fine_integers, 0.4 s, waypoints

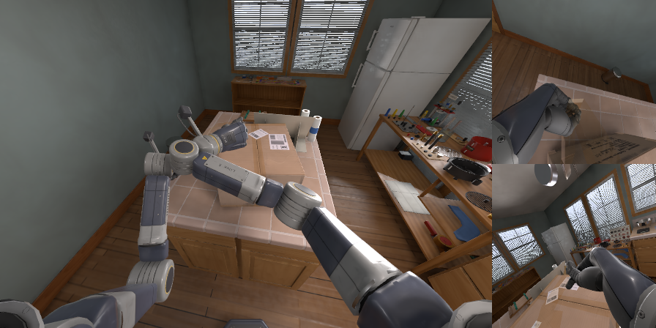R 633 31 1390, 93 -9 -36, 3 -95 30, 0, tips 38 67 109, 21 28 113, 6 45 62, -10 43 55, -22 42 51. L 637 295 1214, 82 -26 -51, 3 -87 49, 0, tips 16 -42 121, 21 -50 126, 2 -49 122, -12 -46 119, -28 -49 110. Base. Head 0 41. Camera 119 1 1672, 75 0 -66, 0 -100 0
63262,3128,138977,23959,2827,16187,0,3784,6723,10926,2120,2826,11293,632,4534,6249,-1007,4312,5550,-2185,4163,5100,63749,29503,121435,23784,3648,12317,0,1580,-4167,12103,2113,-5014,12559,221,-4877,12212,-1239,-4637,11919,-2804,-4917,10958,0,0,0,9,7214

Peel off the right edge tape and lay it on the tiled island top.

63465,764,132009,26622,410,16750,2,2256,8538,9640,2609,943,9489,630,4538,6245,-1020,4342,5523,-2119,4089,5119,63699,29689,121286,23614,3453,12372,0,1687,-7936,9719,1690,-1668,10475,521,-3677,11512,-1039,-4037,11619,-2798,-4913,10958,-1,-14,-2,6,7200
